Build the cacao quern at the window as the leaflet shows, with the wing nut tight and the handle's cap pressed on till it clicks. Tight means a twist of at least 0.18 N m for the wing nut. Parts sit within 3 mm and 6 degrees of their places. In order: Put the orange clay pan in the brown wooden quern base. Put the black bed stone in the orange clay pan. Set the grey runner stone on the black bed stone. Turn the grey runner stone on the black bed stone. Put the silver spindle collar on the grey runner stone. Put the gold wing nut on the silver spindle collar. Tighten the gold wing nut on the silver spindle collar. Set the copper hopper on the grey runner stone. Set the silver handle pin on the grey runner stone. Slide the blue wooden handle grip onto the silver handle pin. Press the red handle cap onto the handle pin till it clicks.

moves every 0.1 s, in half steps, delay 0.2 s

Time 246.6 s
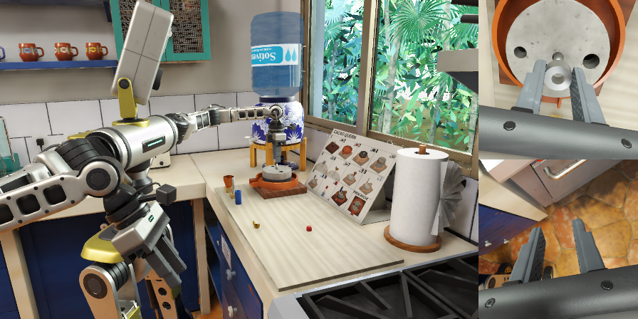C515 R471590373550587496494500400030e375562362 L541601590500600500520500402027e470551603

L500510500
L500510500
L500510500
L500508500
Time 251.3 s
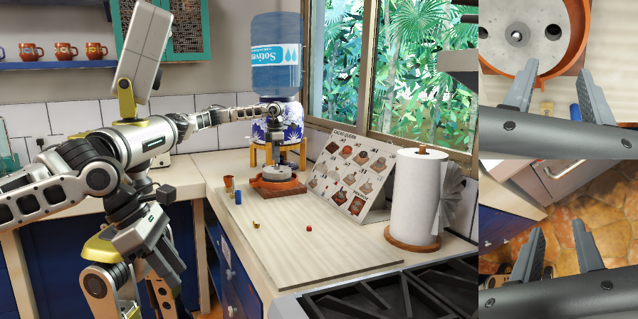C515 R471590373550587496493500400030e375562362 L538597575500600500505500400042e471551602

L479512435498524501500
L474518435500526500500
L473518435500526500500
L474518437499526503500
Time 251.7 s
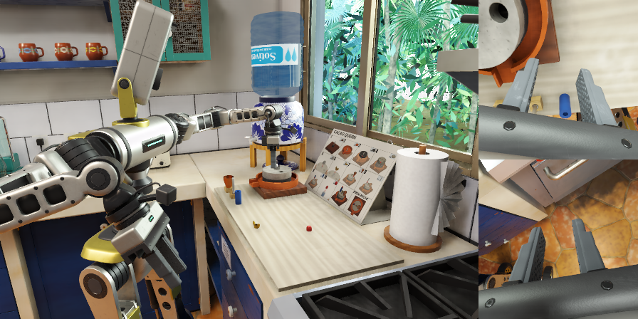C515 R471590373550587496494500400030e375562362 L533598560501600500487500401042e474553601

L475522436499526503500
L475524436500526500500
L475522436500526500500
L475522436500526500500
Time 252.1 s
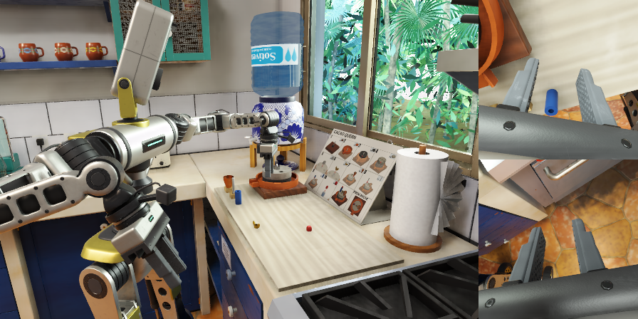C515 R471590373550587496494500400030e375562362 L528603545500600500467500406042e479556598

L477522435498526501500e532518475
L480522436498526501500
L480522436500526500500
L475526436500526500500
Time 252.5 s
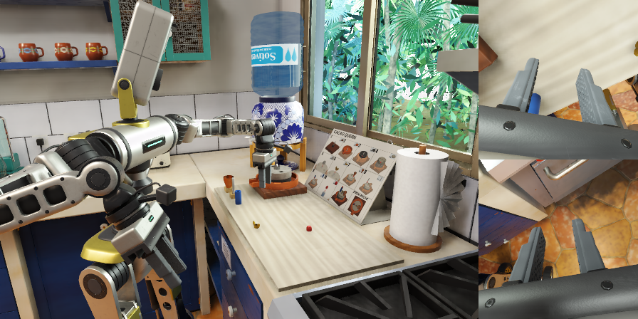C515 R471590373550587496494500400030e375562361 L523608531500600500449500414042e485561593

L475524436500526500500
L475522436500526500500
L476524438500526500500
L478526442498526501500
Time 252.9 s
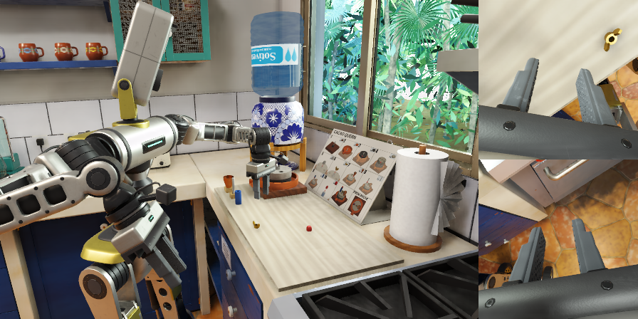C515 R471590373550587496493500400030e375562361 L518613517500600501432500426042e493567585

L482534449498522501500
L483540457499518498500
L489538468499512498500
L494530478500508500500
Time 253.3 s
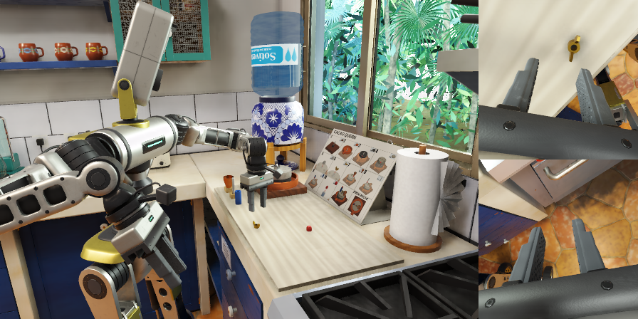C515 R471590373550587496494500400030e375562361 L513620504500600500420500440042e500573575

L496516488
L498504496500502500500
hold
hold
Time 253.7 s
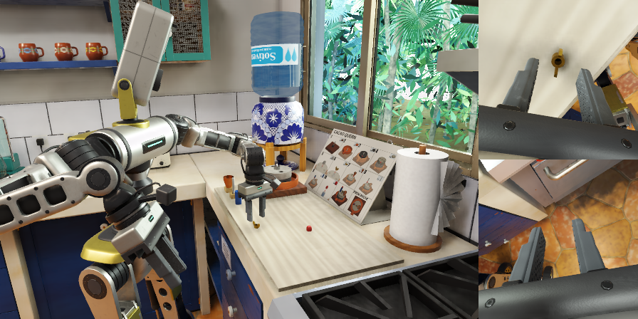C515 R471590373550587496494500400030e375562361 L512625500500600500417500444042e501577571

L501504502500500500492
L500508500
L500512500
L502516499
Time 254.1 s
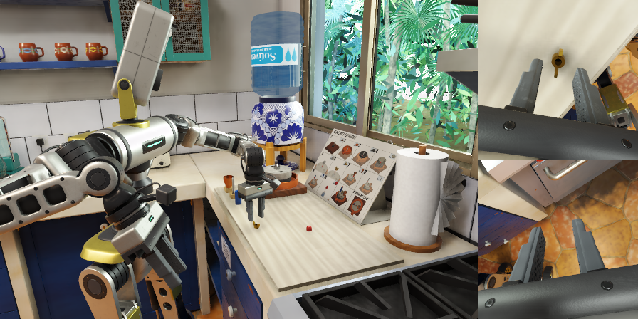C515 R471590373550587496494500400030e375562361 L512626500500600500417500445034e501577571

L502518499
L500518500
L500518500
L500518500
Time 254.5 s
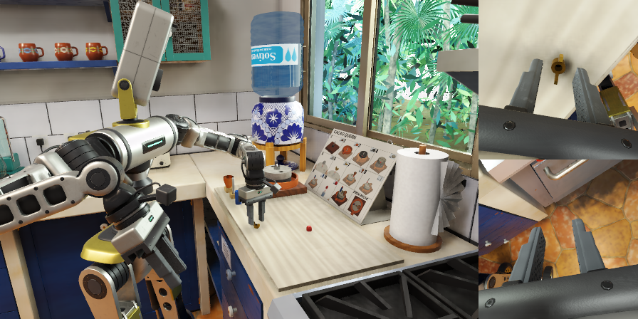C515 R471590373550587496494500400030e375562361 L512629500500600500417500445034e501578571

L500514500
L500510500
hold
L500502500
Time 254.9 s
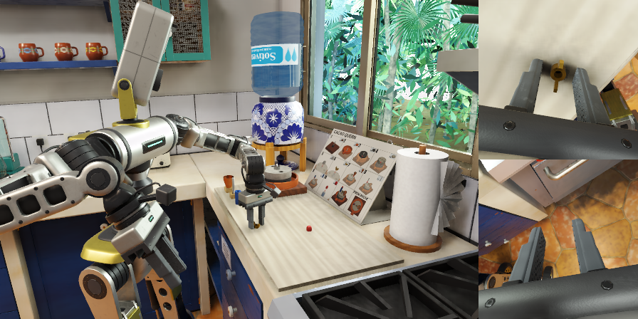C515 R471590373550587496494500400030e375562361 L512633500500600500417500444034e500580571

hold
hold
L500500500500500500466
hold
hold
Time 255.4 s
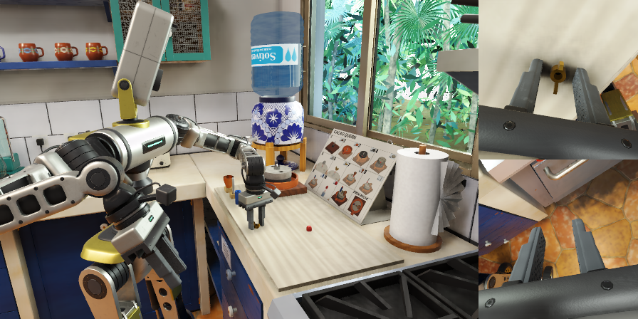C515 R471590373550587496494500400030e375562361 L512633500500600500417500445032e500580571

hold
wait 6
L498486505500494500500
L497470513500486500500
L498456519500480500500
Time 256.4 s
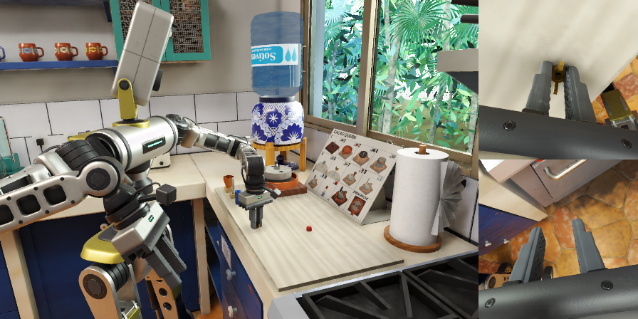C515 R471590373550587496494500400030e375562361 L512633500500600500417500445015e500580571

L500448522500474500500
L503450528500470500500
L503456530500470500500
L507468532500470500500
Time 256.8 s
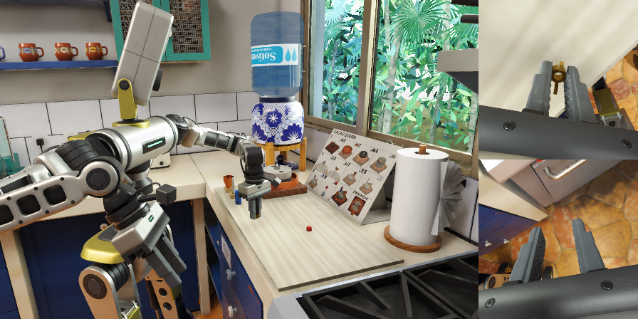C515 R471590373550587496494500400030e375562361 L512624504500600500426500433015e499576575

L511478537501468502500
L512484539501468502500
L512486539500470500500
L512486539500470500500
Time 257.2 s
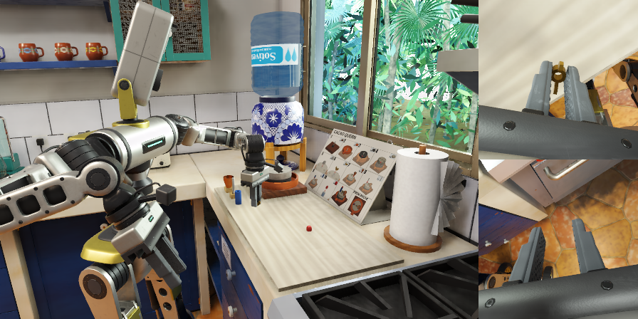C515 R471590373550587496494500400030e375562361 L513617511500600500444500417015e496572581

L515484539500470500500
L513486540500470500500
L513488540500468500500
L514488538500468500500
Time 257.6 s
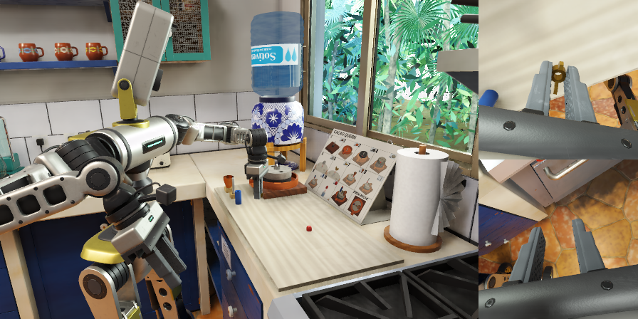C515 R471590373550587496494500400030e375562361 L516613520500600500465500406015e491568587

L514486538500470500500
L512486539502470499500
L511486541502470499500
L513486540500470500500
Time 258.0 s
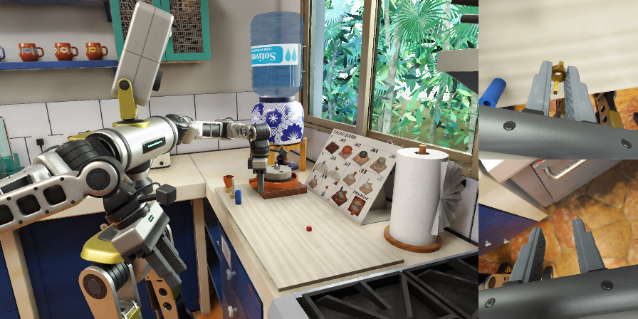C515 R471590373550587496494500400030e375562361 L519610529500600500489500401015e486564593

L512486539500468500500
L512486539500468500500
L512486539500470500500
L511486537500470500500
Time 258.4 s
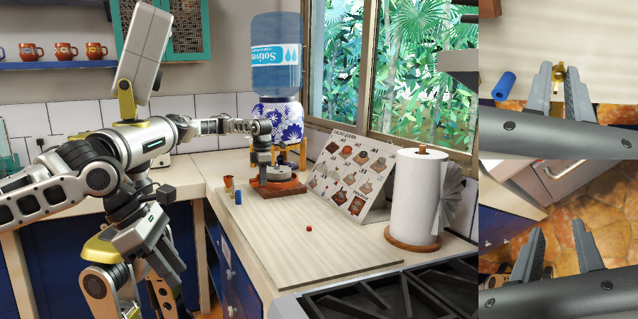C515 R471590373550587496494500400030e375562361 L521607538500600500513500401015e481559597

L512486539500470500500
L512486539500468500500
L511486537500468500500
L512486539500470500500
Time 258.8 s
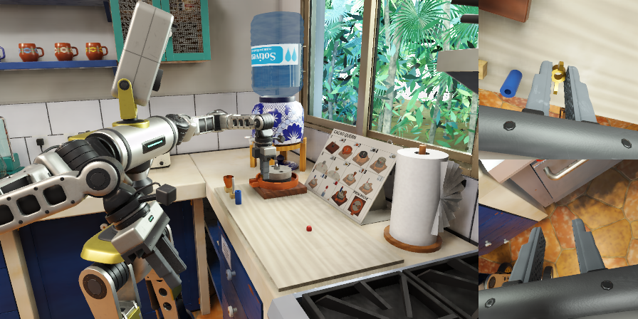C515 R471590373550587496494500400030e375562361 L524604546500600500536500407015e476556600

L513486540500470500500
L513486540500470500500
L511486541502468499500
L511486541500468500500
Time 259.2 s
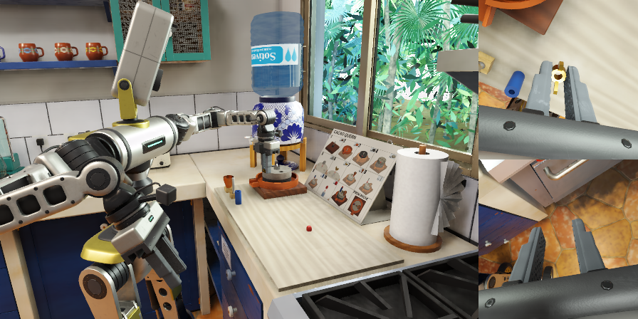C515 R471590373550587496494500400030e375562361 L527601555500600500557500418015e472553602

L513488540500470500500
L516492541501470502500
L518498540501470502500
L519504539502470499500
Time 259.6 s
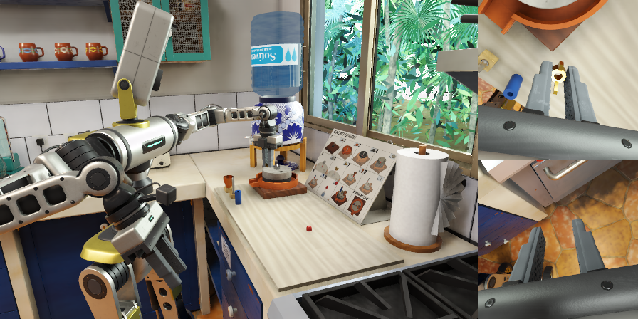C515 R471590373550587496494500400030e375562361 L529598564500600500575500434015e469550603

L520506541502468499500
L519506544500468500500
L519506544500470500500
L519506542500470500500
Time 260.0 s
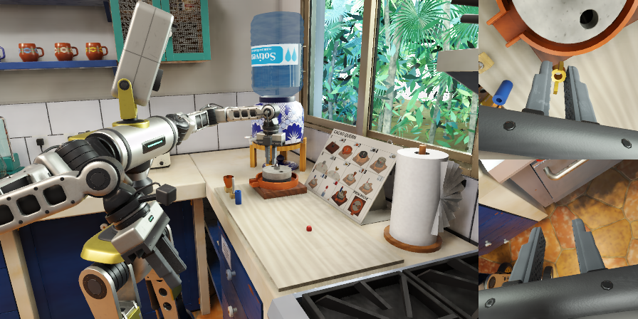C515 R471590373550587496494500400030e375562361 L533598573500600500589500454015e468550603

L520506541502470499500
L519506539502470499500
L519506538500472500500
L515506531499478498500
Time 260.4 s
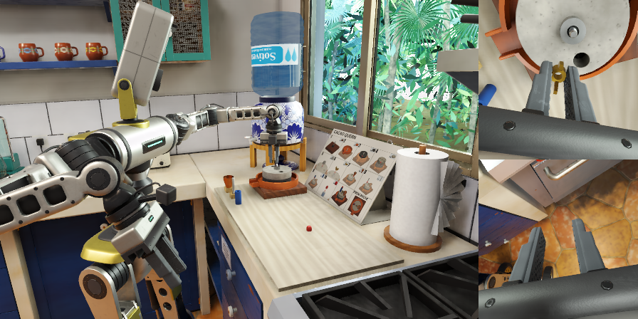C515 R471590373550587496494500400030e375562361 L538600583500600500597500476015e469550603

L512504521500484500500
L505502511
L502500504502498499500
hold
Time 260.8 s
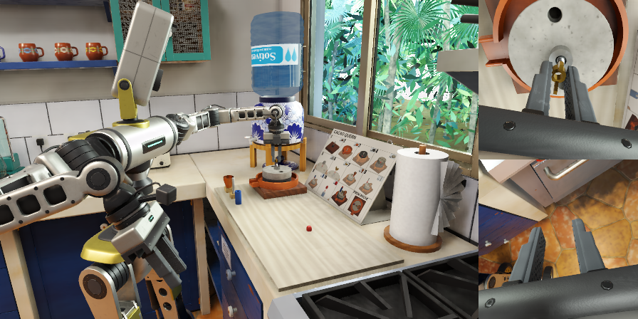C515 R471590373550587496494500400030e375562361 L541601590500600500600500494015e470552602

hold
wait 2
L502500499
L502502499
hold
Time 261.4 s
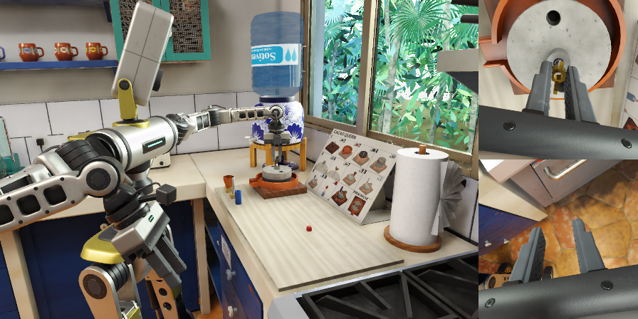C515 R471590373550587496494500400030e375562361 L541601590500600501600500495015e470552602

L500504500
L500504500
L500504500
L501504502
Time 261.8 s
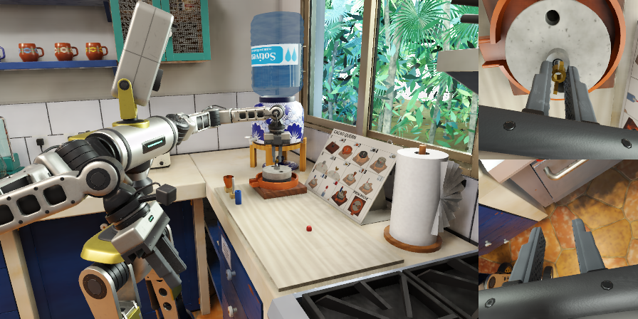C515 R471590373550587496494500400030e375562361 L541602590500600501600500495015e471552602

L501504502
L500504500
L499504498
L500504500
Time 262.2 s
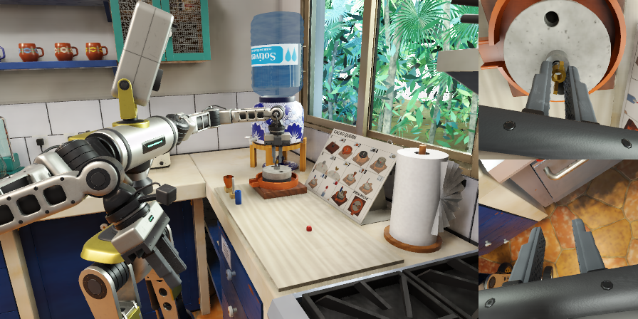C515 R471590373550587496494500400030e375562361 L542603590500600500600500495015e471552602

L500504500
L500504500
L500506500
L500506500
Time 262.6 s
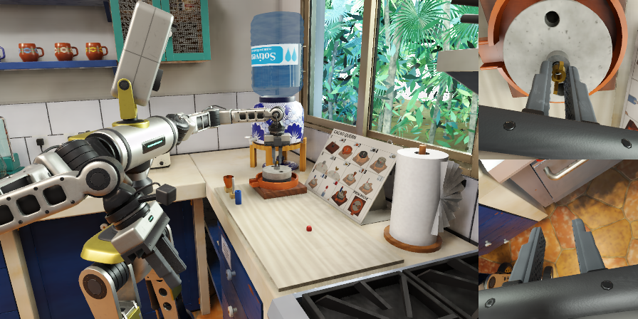C515 R471590373550587496494500400030e375562361 L541603590500600501600500495015e471552602

L500504500
hold
L500502500
L500504500
